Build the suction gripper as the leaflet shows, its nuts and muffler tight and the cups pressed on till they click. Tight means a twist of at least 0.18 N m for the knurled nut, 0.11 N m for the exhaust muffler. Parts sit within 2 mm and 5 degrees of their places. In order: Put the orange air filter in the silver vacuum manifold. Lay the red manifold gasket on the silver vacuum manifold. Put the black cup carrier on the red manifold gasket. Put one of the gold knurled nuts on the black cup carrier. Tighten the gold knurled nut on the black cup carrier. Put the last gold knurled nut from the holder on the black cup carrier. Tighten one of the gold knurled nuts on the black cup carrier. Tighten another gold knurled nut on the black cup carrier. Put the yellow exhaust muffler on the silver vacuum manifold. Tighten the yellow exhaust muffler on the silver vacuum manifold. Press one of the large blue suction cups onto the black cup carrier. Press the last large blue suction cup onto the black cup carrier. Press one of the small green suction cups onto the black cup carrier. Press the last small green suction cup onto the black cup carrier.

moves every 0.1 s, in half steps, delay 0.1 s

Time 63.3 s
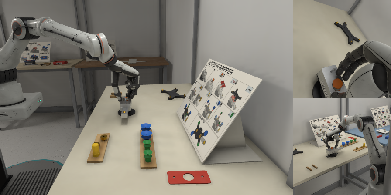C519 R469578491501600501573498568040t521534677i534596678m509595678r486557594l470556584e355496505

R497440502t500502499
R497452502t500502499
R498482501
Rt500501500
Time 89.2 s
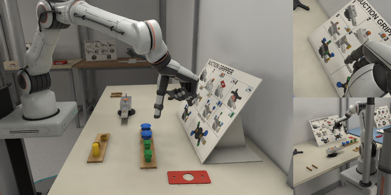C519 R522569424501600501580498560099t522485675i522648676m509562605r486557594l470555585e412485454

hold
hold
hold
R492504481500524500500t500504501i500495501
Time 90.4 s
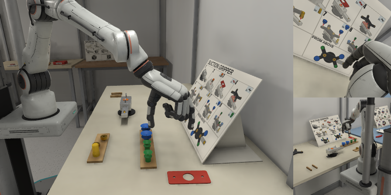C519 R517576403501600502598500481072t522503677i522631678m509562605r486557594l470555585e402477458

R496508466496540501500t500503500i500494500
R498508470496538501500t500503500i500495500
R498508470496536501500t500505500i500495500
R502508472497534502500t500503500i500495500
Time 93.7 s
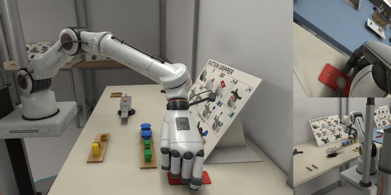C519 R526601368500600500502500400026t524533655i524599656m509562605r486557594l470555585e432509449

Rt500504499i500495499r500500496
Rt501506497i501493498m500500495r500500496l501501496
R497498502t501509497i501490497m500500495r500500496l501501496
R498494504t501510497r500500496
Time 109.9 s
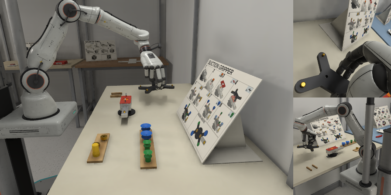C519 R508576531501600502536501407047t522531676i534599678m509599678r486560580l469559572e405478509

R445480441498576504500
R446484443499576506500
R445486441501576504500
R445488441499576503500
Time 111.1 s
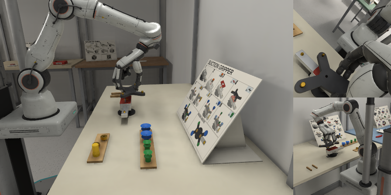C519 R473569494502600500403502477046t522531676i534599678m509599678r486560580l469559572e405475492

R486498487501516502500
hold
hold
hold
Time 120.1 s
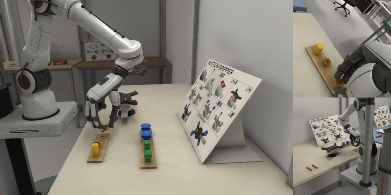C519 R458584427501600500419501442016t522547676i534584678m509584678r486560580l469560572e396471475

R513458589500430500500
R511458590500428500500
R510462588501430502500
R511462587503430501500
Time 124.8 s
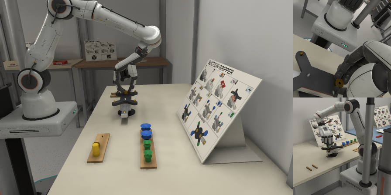C519 R469574501501600498403501523016t522547676i534584678m508583678r485561579l469560572e406475490

R497500499504520499500
hold
hold
R499498498502496499500t501511497i499495498m500496498
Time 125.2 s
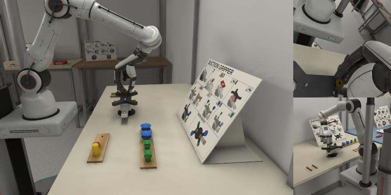C519 R469574500500600499410500543016t521546676i534584678m508583678r485561579l469560572e405474487

R501498497502494499500t500504499i500498499m500499499
R500498500501492497500t500499500i500501500m500501500
R499498498499486498500t500498500
R499498498500456500500t500497500i499501500m500501500
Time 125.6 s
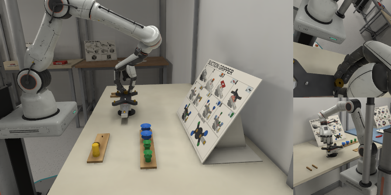C519 R469573500501600500408501538019t522546676i534586678m508585678r485561579l469560572e405474488

R500498500500422500500t500497500i500502500m500502500
R500498500500400500500t500495500i500506500m500507500r500499502l500499502
R498500501498394501500i500506499m500509499r500500505l500500504
R498500501497392499500i500505500r500498505l500498505
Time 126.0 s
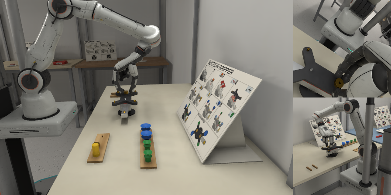C519 R470573500501600502401502489025t521542676i534589678m508588678r485561580l469560573e405475492

R498498501497390499500i500502500m500502500r500497509l502497508
R497496499497392499500l501498505
R497498499497390499500r500501505l501500504
R496498498497390499500r500500503l500500502
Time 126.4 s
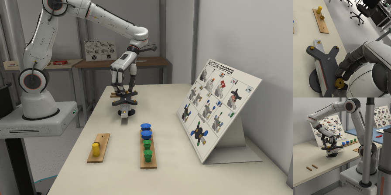C519 R470574501500600502441502419033t521540676i534593678m508594678r486558589l469557581e395470497

R496498498499390498500r500500503
R497496499499390498500l500499501
R497496499499392498500r500499502l501499501
R497496499501396497500l501499501
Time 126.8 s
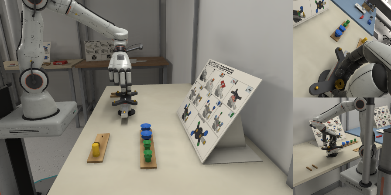C519 R470574501498600501522501402033t521539676i534593678m508594678r486558593l469556583e374465490

R494498499501406497500t500502500i500498500m501497500l501499502
R494498499501442497500t500508500i500493500m501492500
R496498498502478496500t500511500i500489500m500488500
R500498500501492497500t500501500i500499500m500499500
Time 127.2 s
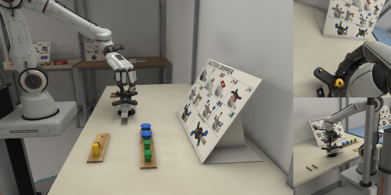C519 R469574501498600500576501435028t521542676i534591678m509591678r486557594l470555585e356464482

R500498500502502499500t500504499i499500500m500499499r500500498l500500499
R502500499502540499500t501510496i499498498m500496497r500500496l501500496
R502500499500580500500t502515496i499493498m499492497r500500496l501501496
R503500501498602501500m499494498r500500496l502501496
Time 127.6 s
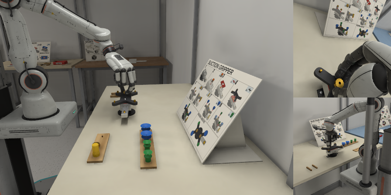C519 R469573501499600501570501429019t521546676i533587678m509586677r486557592l470555584e357464482

R503500501498610501500t502514496r500500496l501501496
R502500499499614503500t502515496i499495499m500494498r500500496
R503500498501616502500i499494499r500501496l500500497
R503500498501616502500t503514496i499494498r500501496l500501497
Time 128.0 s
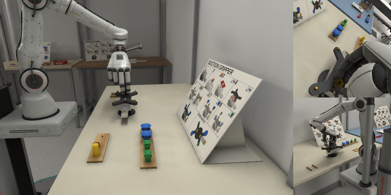C519 R469573501501600501497501400017t520547676i533586677m508585677r486557587l470556578e380466493

R501500497501616502500r500501496l500501497
R501500497502616503500
R501500497502616503500r500501497l500501497
R499500496503614501500
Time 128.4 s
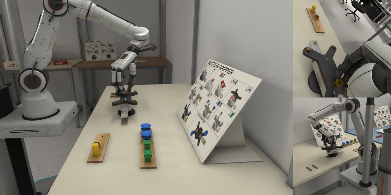C519 R469573501501600500421501439016t521548676i533586677m509585677r486558583l470557575e400472497

R499500496503612501500
R499498496503606501500t503514496r499502499l500501499
R498498497503594501500t502511497i499495499m500495498
R498498497503554498500t501504499i500498499m500498499r500501500
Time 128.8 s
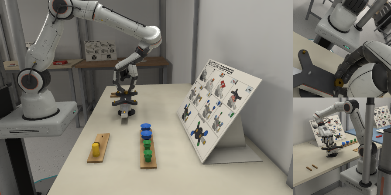C519 R469573500500600498402501519016t521548676i534586677m509585677r486559581l469558573e407475490

R498498497503514498500t500499500i500501500m500501500r501499501l500499501
R497498499503496498500t500499500m500501500
R497500499502486499500t500498500i500502500m500502500
R497500499502454499500t500498500i500503500m500503500
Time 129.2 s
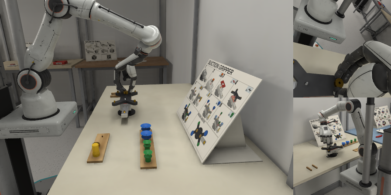C519 R469573500501600500409501540019t520546676i534587677m509586677r487559581l469558573e405474487

R500500500500422500500t501495500i500505500m500506500r499499502l501499501
R498498501498402501500t501495500r499500505l502497504
R498500501498392501500m500504500r499499505l501498508
R498500501497392499500
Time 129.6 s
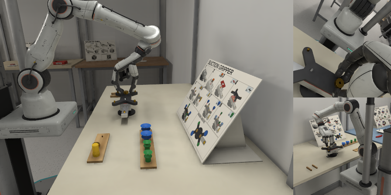C519 R469573500501600501401501489029t521541676i534592677m509591677r486558583l469557575e406475492

R498498501497390499500r500501505l500499504
R497496499497390499500i500501501r500501505l501500503
R497498499497390499500r500501505
R497498499497388499500r500500503l501500502
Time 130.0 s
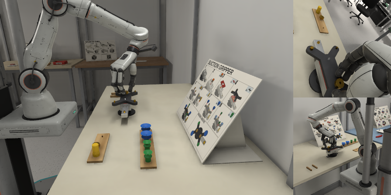C519 R470574501500600502441502419032t521540676i534593678m509593677r486558590l469555582e395470497

R497496499499390498500r500499502l500500502
R497496499499392498500
R497498499499392498500r500499501
R497498499501398497500
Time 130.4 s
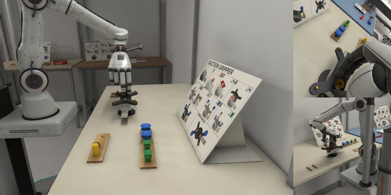C519 R470574501499600501522501402032t521540676i534593678m509593677r486558593l470555584e374465490

R497496499501408497500t500501501i500496500m500498501
R497496499501440497500t500507501i500490500m500492501
R497498499501474497500t500511500i500488499m500488500
R499498498502492496500t500507500i500493500m500494500
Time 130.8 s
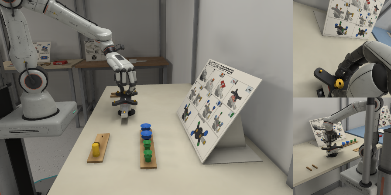C519 R469574501498600500576501435028t521541677i534590679m509591678r486557593l470555585e356464482

R499498498502496499500t500501499i500498499
Rt501507498i499497499m500497498r500500499l501500499
Rt501513496i498493498m500493497r500500496l501501496
Rt502517495i498491497m500492496
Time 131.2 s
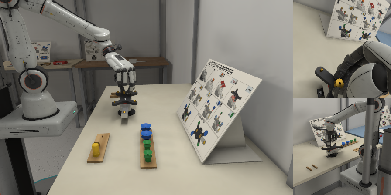C519 R469573501499600500579501439019t521545677i534585678m509586679r486557593l470555585e354464481

Rr500500496l501501496
Rt501517495i498491497m499491496r500500496l501501496
Rr500500496
Rr500501496l500501497
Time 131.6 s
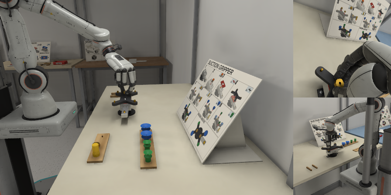C519 R469574501499600500579501439016t521547676i534584678m509585678r486557588l470556579e354464481

R500496500r500501496l500501497
hold
Rr499501496l500501497
hold
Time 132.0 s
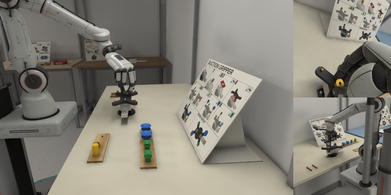C519 R469574501499600500579501439016t521547676i533584678m508585678r486558583l470558575e354464481

hold
R499498498500542500500i499491497r500502498l500501498
R499498498500584500500
R500498500500604500500
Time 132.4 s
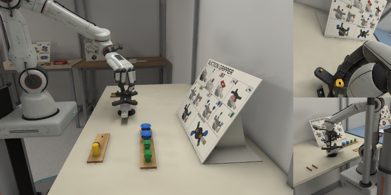C519 R469573501499600501571501429016t521547676i534584678m508584678r486559581l469559573e357464482

R500498500498612501500
R500498500499614503500
R502498499499614503500
R502498499499616503500
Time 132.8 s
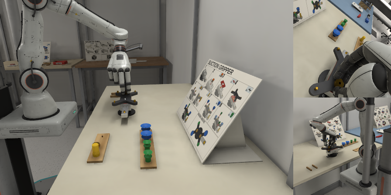C519 R469573501501600501496501400016t521547676i534584678m508584678r486560579l469560572e380466493

R500498500502614503500
R499498498503614501500
R499498498503614501500
R499498498503612501500
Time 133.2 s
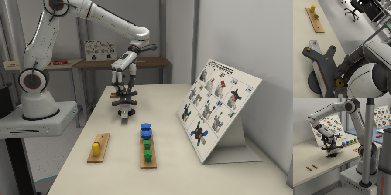C519 R470573501502600500420501440015t520547676i535584678m508584678r486560579l469560572e400472497

R499498498504612502500
R499498498503604501500
R497498499503592501500t502512497i498492498m500494498r500501500
R497496499503552498500t501504499i499497499m500498499
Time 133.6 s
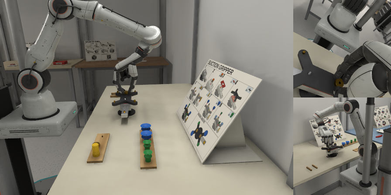C519 R469574500500600498402500520015t521548676i535584678m508584678r486560579l469560572e407475490

Rt499500500i500501500m500501500r500499500
R497498499503496498500t499499500i500502500m500502500r500499500
R497498499502484499500t499499500i500502500m500502500
R497498499500452500500t500498500i500502500m500503500
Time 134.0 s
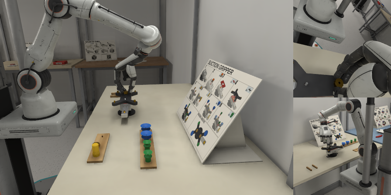C519 R469573500500600500408500540019t521545677i535586679m508586678r486560580l469559572e405474487

R497498499500420500500t500495500i500507500m500506500r500500502l500499502
R498500501500402500500t500494500i499507500m500506500r500499502
R498500501497394499500t500496500r500498508l500499506
R497500499497390499500i499501500r500499506l502496506
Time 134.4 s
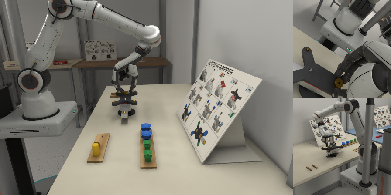C519 R469573501501600502402501480031t521540677i534593679m508592678r486559581l468558574e404474494

R497498499497388499500t501500500r500499505l501498508
R499498498497390499500r499500503
R497498499497388499500r499500503l500501504
R496496498497388499500r500500503l501500502
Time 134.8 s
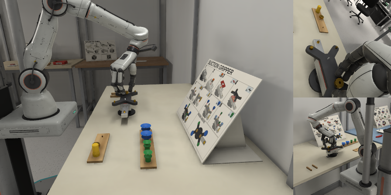C519 R470574501500600502441502420032t521540677i534593679m508593678r486558588l469556582e395470497

R496496498496390498500r500500503l501500502
R499496498498390497500r500500503l501499501
R497496499499390498500r500500503
R496496498499396498500
